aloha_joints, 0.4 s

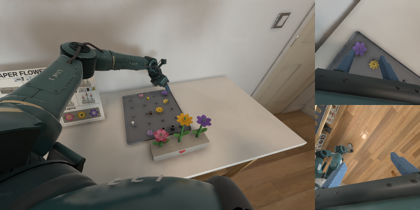R joints 121 1 82 108 59 87 70, 230 -542 1149, 0 0 -100, 0 -100 0, 110. L joints 92 35 -118 59 -70 39 -6, 675 267 912, 44 -22 -87, -42 -91 1, 60. Torso joints 426. Base. Head 26 44. Camera 103 36 1357, 65 31 -70, 44 -90 0
[1.605, 0.613, -2.056, 1.037, -1.226, 0.677, -0.113, 0.54, 2.107, 0.014, 1.434, 1.878, 1.024, 1.521, 1.226, 1.00, 0.426, 0.000, 0.000, 0.000, 0.453, 0.770]

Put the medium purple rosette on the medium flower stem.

[1.472, 0.468, -1.997, 0.724, -1.169, 0.680, -0.178, 0.54, 2.107, 0.015, 1.434, 1.878, 1.023, 1.521, 1.225, 1.00, 0.426, 0.000, 0.000, 0.000, 0.451, 0.769]
